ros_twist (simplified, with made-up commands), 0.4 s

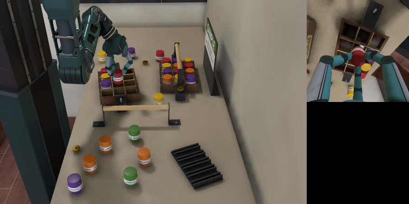R 97 275 944, 1 0 -100, -95 -31 -1, 31, tips 0 -25 151, 22 13 152, -19 11 152. Base. Camera 608 -783 1632, -26 77 -59, 95 31 -1

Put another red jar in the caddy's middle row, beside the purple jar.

twist: {linear: {x: -0.001, y: -0.001, z: -0.005}, angular: {x: 0.00, y: 0.00, z: 0.01}}
gripper: {position: 0.017}
thumb: {thumb_x: 0.000, thumb_y: 0.000, thumb_z: 0.000}
index: {index_x: 0.000, index_y: 0.000, index_z: 0.000}
middle: {middle_x: 0.000, middle_y: 0.000, middle_z: 0.000}
cmd_vel: {linear: {x: 0.000, y: 0.000}, angular: {z: 0.000}}
